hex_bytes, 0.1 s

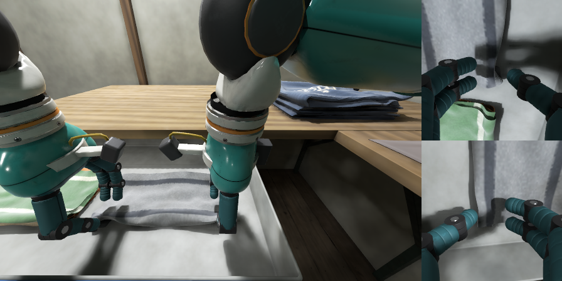R 18 212 153, -4 99 10, -1 -11 99, 29, tips 0 -24 146, 12 22 146, -12 22 147. L -181 211 146, 4 99 10, 0 10 -99, 32, tips 0 25 145, 12 -24 147, -12 -24 147. Base. Head 0 30. Camera 980, 0 50 87, 100 0 0

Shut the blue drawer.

7FF8077F2800800800AB68008008008008008008008008008037FD7FA800800800AB6800800800800800800800800800800800800800800
